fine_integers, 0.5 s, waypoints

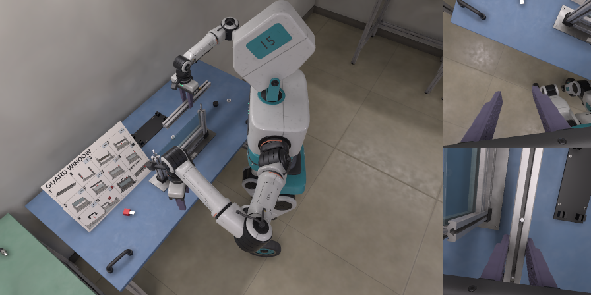R 452 -249 936, 0 -1 -100, 87 -50 1, 30. L 359 358 1103, 0 0 -100, 0 -100 0, 56. Base. Camera 175 830 2116, 6 -57 -82, -100 -9 -1
45194,-24899,93559,27116,15629,-28,2952,35949,35755,110304,-31402,72,-68,5644,0,0,0

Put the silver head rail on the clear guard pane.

45413,-8755,102957,27229,15520,105,0,35926,35771,110300,-31416,72,-76,5645,0,5,4
